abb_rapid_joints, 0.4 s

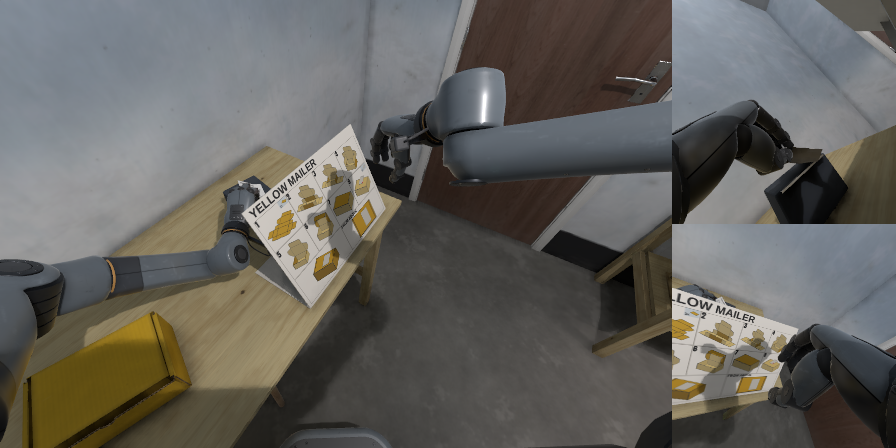R joints 113 80 -116 129 55 -38 74, 576 -118 331, 13 5 -99, 93 34 14, 42, tips 17 18 123, 26 76 125, 6 76 124, -15 76 121. L joints 52 50 -96 69 -56 -59 153, 718 216 121, 85 0 -53, -53 0 -85, 0, tips 16 -41 122, 24 -52 124, 6 -52 123, -13 -50 120. Torso joints 697. Base. Head -2 49. Camera 128 -2 669, 66 -2 -75, -3 -100 0
T_ROB_R: MoveAbsJ [113.5,79.8,-116.0,129.0,55.1,-37.9,73.5], vmax, fine, tool0;
T_ROB_R: g_MoveTo 41.6;
T_ROB_R: Set_thumb [17.0,17.5,123.5];
T_ROB_R: Set_index [26.2,75.6,124.6];
T_ROB_R: Set_middle [5.6,75.7,124.4];
T_ROB_R: Set_ring [-15.2,76.1,121.0];
T_ROB_L: MoveAbsJ [52.4,50.3,-95.9,69.1,-55.8,-58.8,152.8], vmax, fine, tool0;
T_ROB_L: g_MoveTo 0.0;
T_ROB_L: Set_thumb [16.1,-41.2,121.7];
T_ROB_L: Set_index [24.0,-52.4,123.7];
T_ROB_L: Set_middle [5.6,-51.8,123.5];
T_ROB_L: Set_ring [-12.8,-49.5,120.3];
Set_torso [697.0];
Set_base [0.0,0.0,0.0];
Set_head [-1.6,48.7];

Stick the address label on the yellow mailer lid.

T_ROB_R: MoveAbsJ [113.6,79.9,-115.9,129.2,55.0,-38.1,73.6], vmax, fine, tool0;
T_ROB_R: g_MoveTo 41.8;
T_ROB_R: Set_thumb [16.6,17.5,123.5];
T_ROB_R: Set_index [26.3,76.0,124.7];
T_ROB_R: Set_middle [5.6,75.7,124.7];
T_ROB_R: Set_ring [-15.4,75.9,121.0];
T_ROB_L: MoveAbsJ [53.1,63.6,-93.8,87.2,-53.9,-59.8,146.8], vmax, fine, tool0;
T_ROB_L: Set_thumb [19.9,-62.8,112.5];
T_ROB_L: Set_index [23.0,-36.5,116.9];
T_ROB_L: Set_middle [5.6,-44.7,120.4];
T_ROB_L: Set_ring [-12.8,-45.5,118.3];
Set_head [-1.5,48.7];
